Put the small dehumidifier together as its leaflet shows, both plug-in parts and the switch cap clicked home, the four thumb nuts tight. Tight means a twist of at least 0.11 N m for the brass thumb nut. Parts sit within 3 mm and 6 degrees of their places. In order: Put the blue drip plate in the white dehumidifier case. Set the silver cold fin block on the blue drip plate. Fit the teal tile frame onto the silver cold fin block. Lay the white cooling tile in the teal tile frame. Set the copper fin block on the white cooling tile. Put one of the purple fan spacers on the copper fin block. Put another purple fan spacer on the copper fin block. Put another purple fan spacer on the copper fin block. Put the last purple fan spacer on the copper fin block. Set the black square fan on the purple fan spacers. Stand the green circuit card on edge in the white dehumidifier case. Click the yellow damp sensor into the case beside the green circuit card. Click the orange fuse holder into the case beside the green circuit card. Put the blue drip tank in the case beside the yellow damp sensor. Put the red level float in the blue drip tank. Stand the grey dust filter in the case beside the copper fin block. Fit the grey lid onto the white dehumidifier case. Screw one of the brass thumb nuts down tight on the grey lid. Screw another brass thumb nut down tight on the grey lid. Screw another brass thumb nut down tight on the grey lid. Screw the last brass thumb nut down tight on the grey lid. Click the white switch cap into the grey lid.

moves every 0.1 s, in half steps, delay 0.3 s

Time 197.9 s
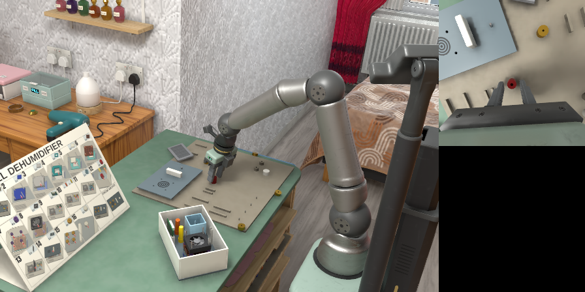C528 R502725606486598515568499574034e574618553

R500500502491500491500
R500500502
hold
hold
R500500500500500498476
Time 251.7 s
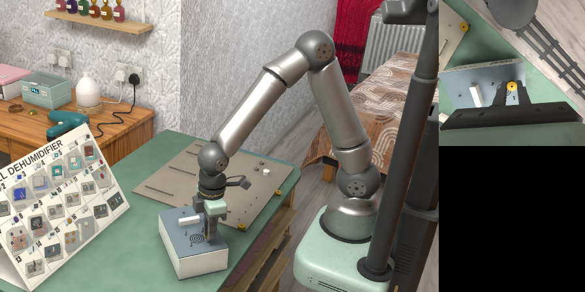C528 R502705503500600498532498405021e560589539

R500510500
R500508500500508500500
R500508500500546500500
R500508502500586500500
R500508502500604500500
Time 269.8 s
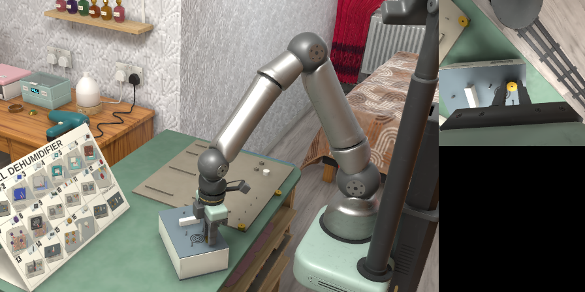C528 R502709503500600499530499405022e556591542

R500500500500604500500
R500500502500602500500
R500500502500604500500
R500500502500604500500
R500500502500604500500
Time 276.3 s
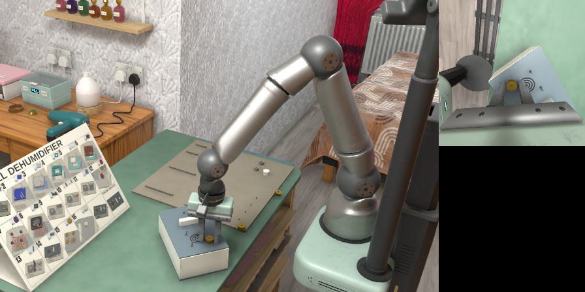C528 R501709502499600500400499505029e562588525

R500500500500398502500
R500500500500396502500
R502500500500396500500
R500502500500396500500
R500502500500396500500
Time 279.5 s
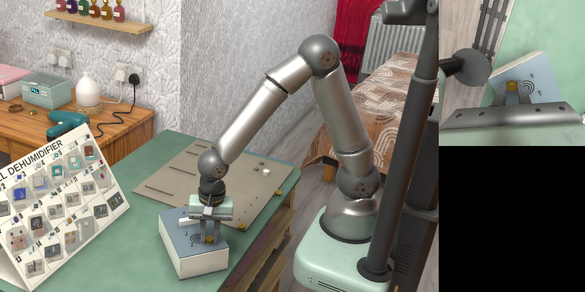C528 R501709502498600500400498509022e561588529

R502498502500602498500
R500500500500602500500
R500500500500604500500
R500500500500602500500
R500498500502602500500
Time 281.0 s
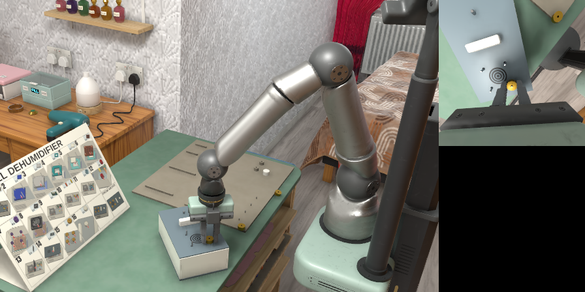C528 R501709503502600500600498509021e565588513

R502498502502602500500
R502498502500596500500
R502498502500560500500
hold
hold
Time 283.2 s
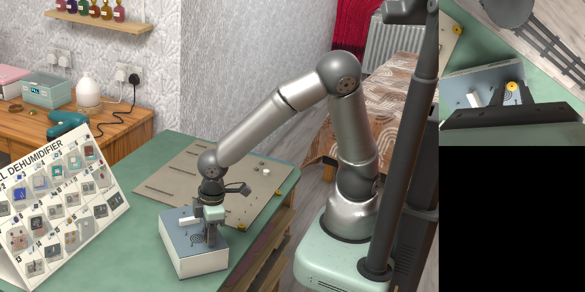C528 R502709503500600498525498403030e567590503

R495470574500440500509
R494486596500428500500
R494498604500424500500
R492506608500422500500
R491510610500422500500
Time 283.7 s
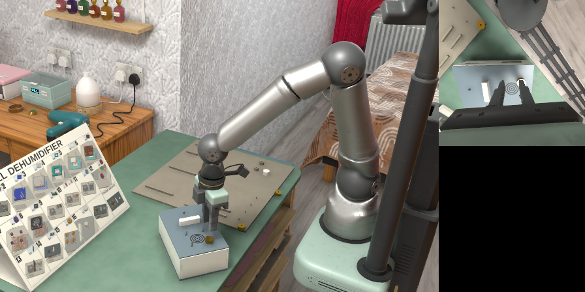C528 R501701512500600498550498413034e571586511

R494512608502422500500
R494512606502420500500
R494510604500420500500
R494510606500422500500
R494510606500422500500
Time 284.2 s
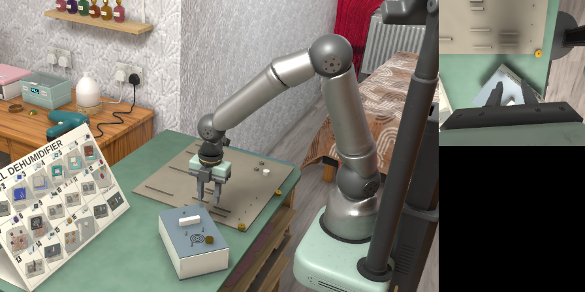C528 R499703542501600499595499470039e566586523

R492510604500420500500
R492512606502420500500
R494514608502422500500
R496512609500422500500
R495508611500422500500e479526561
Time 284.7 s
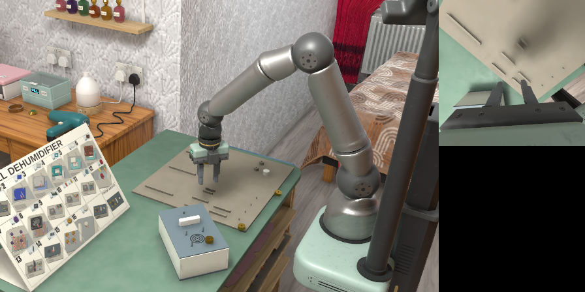C528 R497705572502600500590499544039e558589537

R493508610500422500500e480528564
R494510606500420500500e485530571
R496512609502420502500e491532573
R496512607502422502500
R495516602500424500500
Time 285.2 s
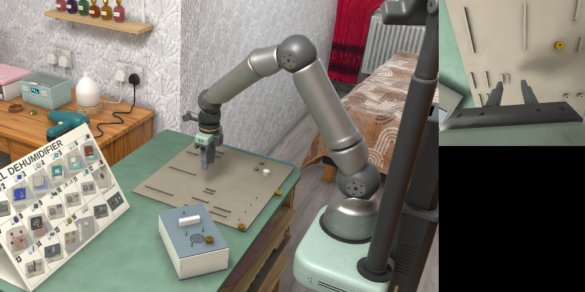C528 R496708601501600501536499593039e551596555

R496520594500430500500
R497520572502446502500
R499518546502464502500
R498514524502478500500
R498510512500488500500
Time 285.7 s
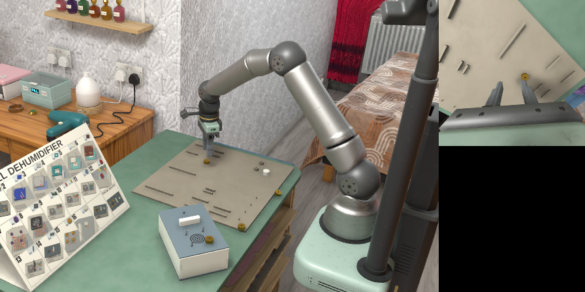C528 R495713630500600501464499593039e550607576

R500506502500496500500
hold
hold
hold
hold
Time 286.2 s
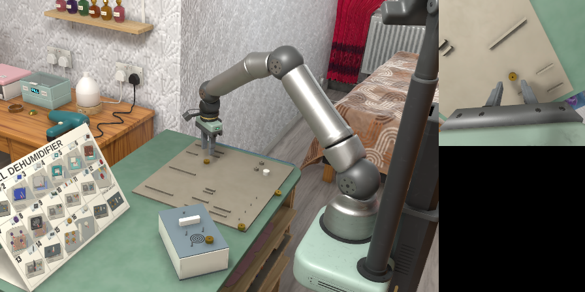C528 R495716637499600501446499584039e550611582

R498514502500484500500
R498530502500470500500
R497540504500470500500
R498540502500474500500
R498532502500484500500
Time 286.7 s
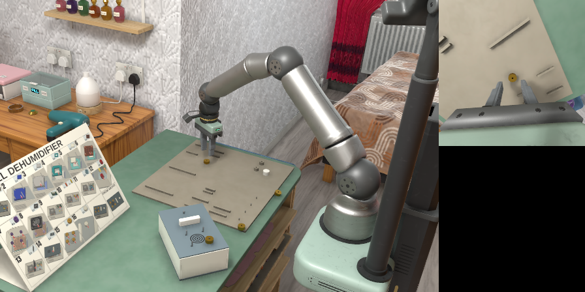C528 R495718637499600501439499579039e550612582

R500522500
R500516500
R498512500
R498506500
R500502500
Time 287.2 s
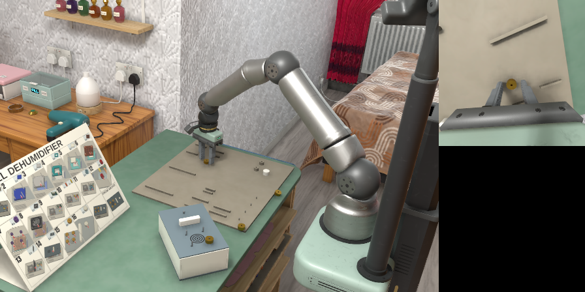C528 R495727637499600501427499569039e548617586

R500500500500500500474
hold
hold
hold
hold
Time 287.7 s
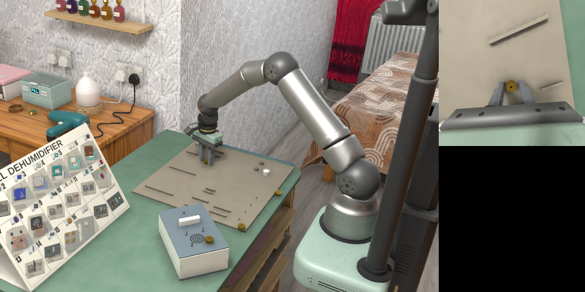C528 R494728637499600501427499569021e548617587

hold
R500478500
R500454498500498500500
R499432496500492500500
R497424493500486500500
R498438488500480500500
R499464482500480500500
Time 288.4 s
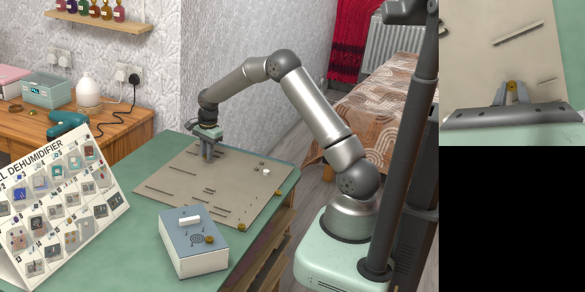C528 R494721637499600501426499568021e549615585

R498486486
hold
R500500500
hold
R500500500500498500500
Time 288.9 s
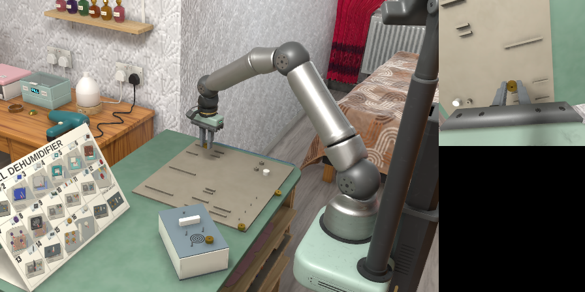C528 R494710633499600501418498557021e553608581

hold
R500496488500492500500
R499486467500480500500
R496478443500466500500
R494478418500454500500
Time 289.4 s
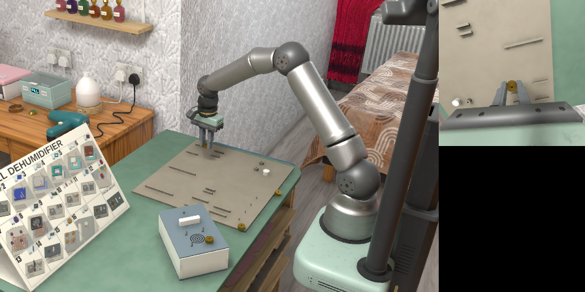C528 R494710633499600501417498556021e553608581

R495482402500446500500
R497486396500442500500
R497488396498442500500
R495490396498444498500
R495492398500444500500
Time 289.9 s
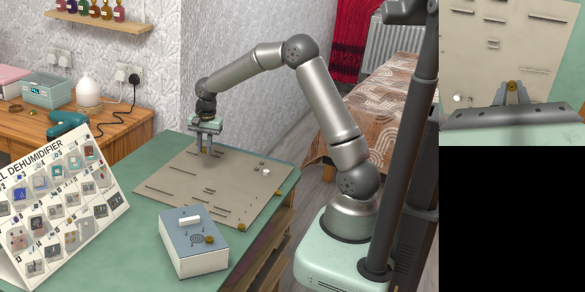C528 R493705612498600501402498519021e558600573

R495492398500444500500e510478461
R495490398500444500500e508482463
R493490396498444500500e507484467
R493490398498444500500e506488471
R493492398500442500500
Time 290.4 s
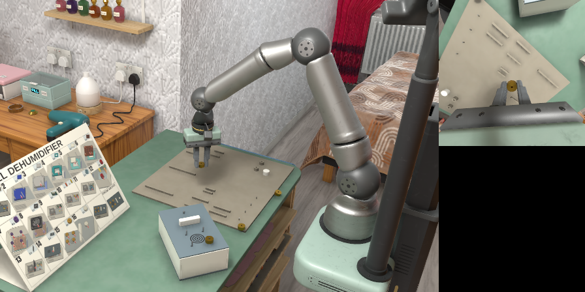C528 R492702584498600500407499464021e562593563

R493490398500442500500
R493488396500444500500
R495490396500444500500
R493492398498444500500
R491492400498444500500
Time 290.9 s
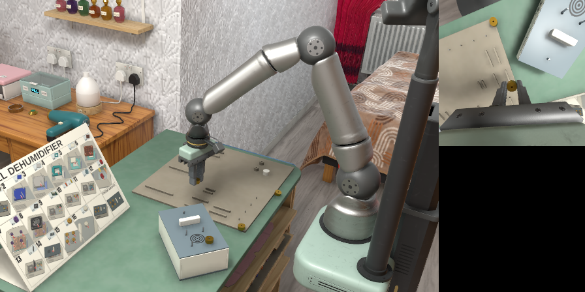C528 R490699556499600499440499420021e563590554

R491492398500444500500
R495492396500446500500
R497498402498448500500
R496504420498456500500
R496508445500470500500
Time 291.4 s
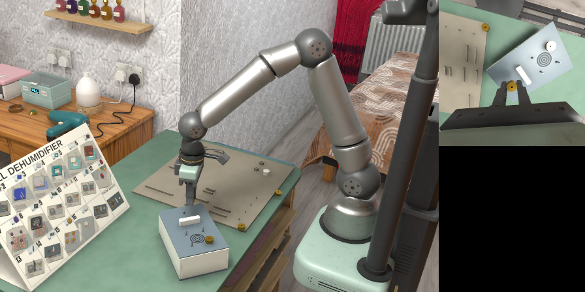C528 R488697527500600499490499401021e560590549

R499510467500482500500
R500508484500488500500
R501506496
R500502500
hold
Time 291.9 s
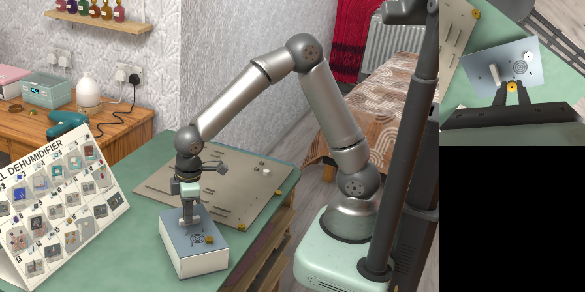C528 R487699511500600499521499402021e554592546

R500500500
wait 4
R501514496
R501528494
R499528494
R499520496
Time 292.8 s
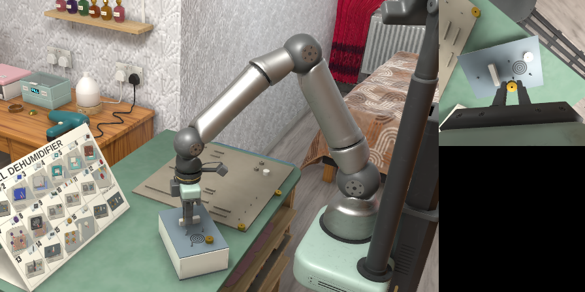C528 R487700511500600499523499403021e554593546

R500516498
R502512500
R502512500
R502516500
R500524500
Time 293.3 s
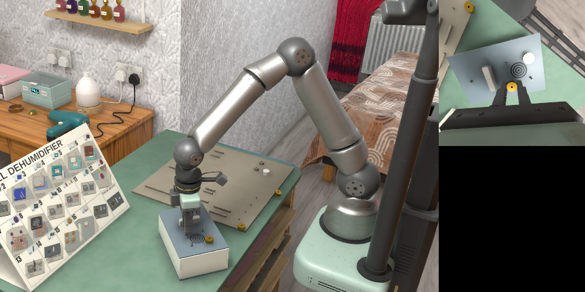C528 R487706509500600499523499403021e550595546

R500526500
R502512498
R502502498498506500500
R502502498498544500500
R502502498500586500500
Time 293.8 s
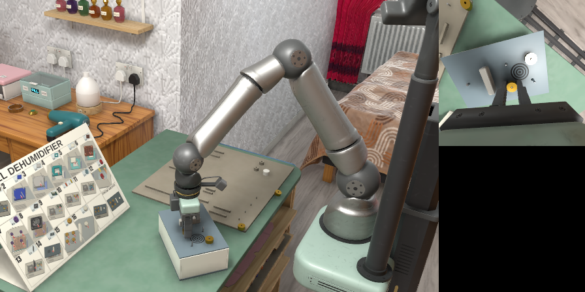C528 R486709510500600499523499403021e548597546

R502502498500606500500
R502502498500608500500
R502500498500608500500
R504500501500608500500
R504500501500608500500
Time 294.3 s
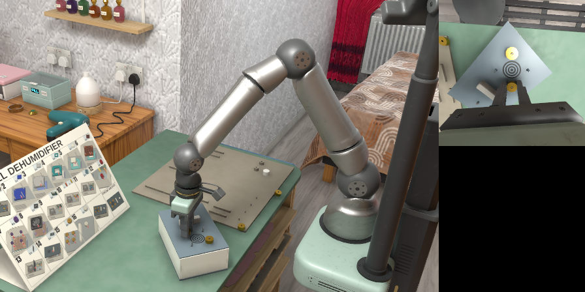C528 R486709509499600498459498409021e549595541

R504500501498608500500
R504500501498608498500e507496467
R504500501500608498500
R504500501500608498500
R504500501500608498500
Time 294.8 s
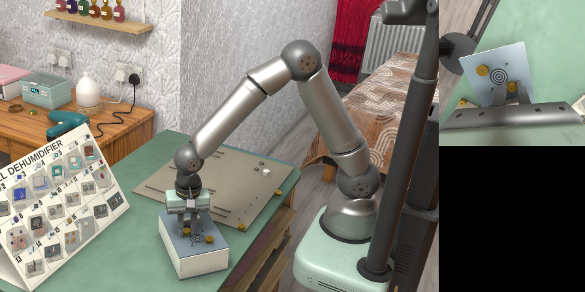C528 R486710508497600500401497488021e551593533

R504500501500608498500
R506500501500608498500
R506500501500608498500
R506500501498608498500
R506500501498608500500
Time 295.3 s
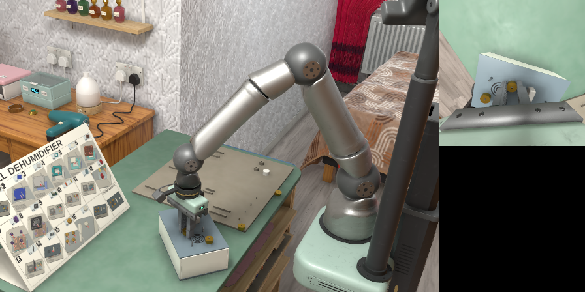C528 R485710509498600502439498579021e553593525

R506500499500608498500
R506500499500608498500
R506500499498608498500
R506500499498608498500
R506500499498608498500e507504467
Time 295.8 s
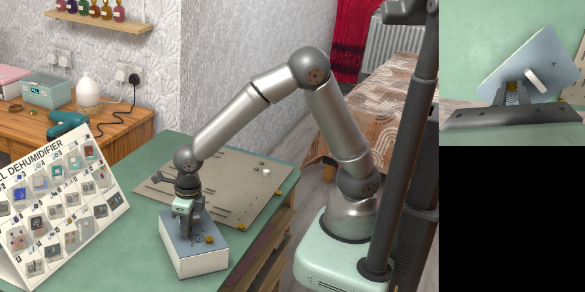C528 R485710510500600502536498593021e554593518

R506500499498608500500
R506500499500608500500
R506500499500608498500
R504500499498608498500
R504500499498608498500
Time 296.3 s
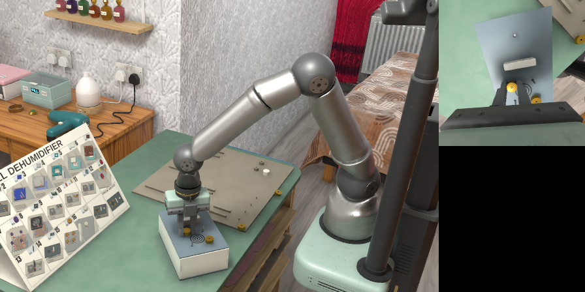C528 R485710510501600500598499517021e555594510

R504500499500608498500
R504500499500608500500
R504500499500608500500
R504500499498608500500
R504500499498602498500e505520452
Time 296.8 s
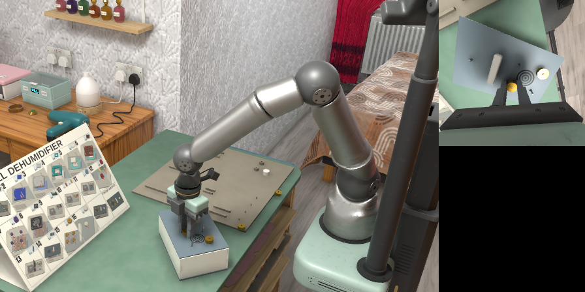C528 R486710510500600499566499425021e557596502

R504500499500564498500
hold
hold
hold
R504500499500500498514
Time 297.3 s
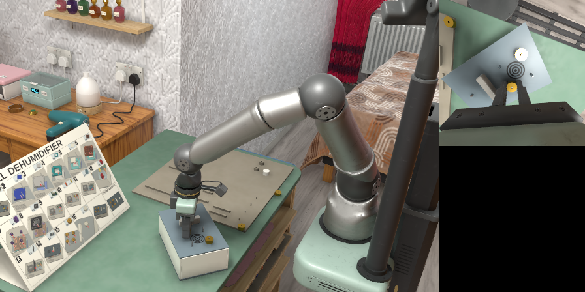C528 R487710509499600498492498400021e558599492

R504500499500500498508
hold
hold
R498500500500476500500
R500500500500436500500
R500500502500408500500
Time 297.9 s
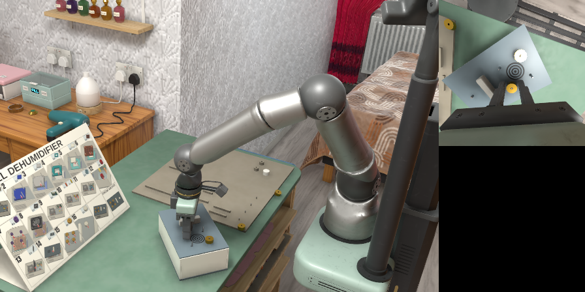C528 R487710509500600499492499400029e558599492

R500500500500400500500
R500498500500398500500
R500498500500398500500
R500500500500398500500
R500502500500398500500
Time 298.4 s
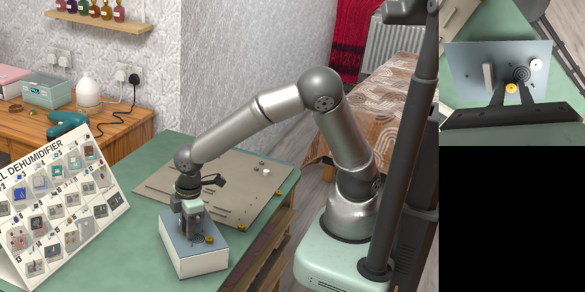C528 R487710510501600499551499414029e557597498

R500500500500398500500
R500500500500398498500
R500500500500398498500
R500500500500400500500
R500500500498400500500e497496522
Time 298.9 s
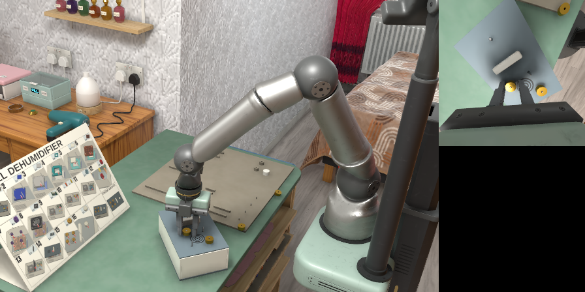C528 R486710510501600500600499496029e556594507

R500500500500398500500
R500500500500398500500
R502500500500398500500
R500500502500398500500
R500498500500400500500
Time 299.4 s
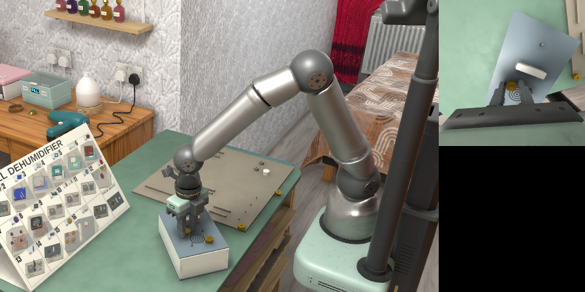C528 R485710509501600501559498581029e555593514

R500498500500398500500
R500500500500398500500
R500502502500398500500
R500500500500400500500
R500500500502398500500
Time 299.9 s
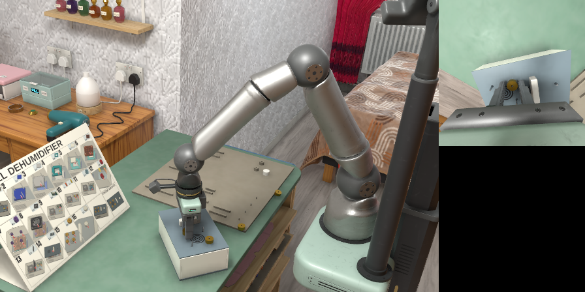C528 R486710509499600501466498594029e554592522

R500500500502398500500
R500500500500400500500e495502517
R500500500500398500500
R500500498500398500500
R500502500500400500500
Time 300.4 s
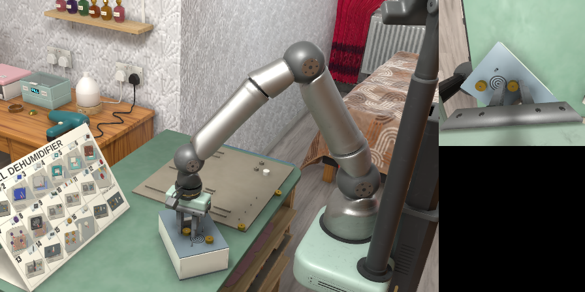C528 R486710508498600501403498524029e552593529

R500502500500400500500
R500500500500398500500
R500498500500398500500
R500500500500398500500
R500500502500398500500
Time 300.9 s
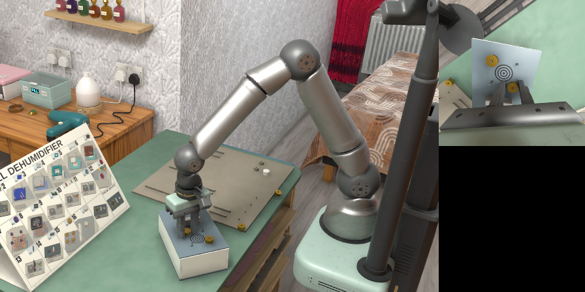C528 R487710509498600499426498433029e550594535

R500500502500398500500
R500500500500422500500
R500502498500464500500
hold
R500500500
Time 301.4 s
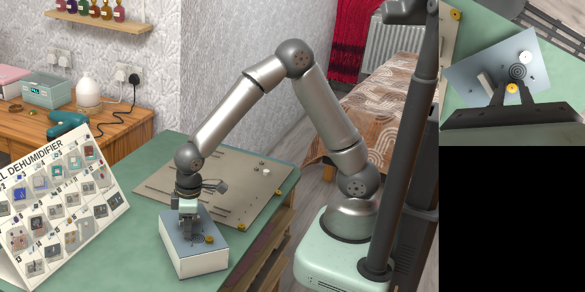C528 R487710510500600499515499401029e548596544

R500500500500502500484
hold
R500500498
hold
hold
